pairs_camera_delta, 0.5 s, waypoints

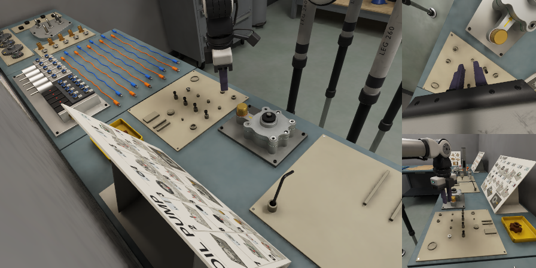R 66 -147 754, 13 69 71, 1 71 -70, 21. Base. Camera 527, -13 -69 -71

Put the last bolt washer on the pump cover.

position x=-104 y=-36 z=+96 rotation rx=+0.2 ry=-0.1 rz=+0.1
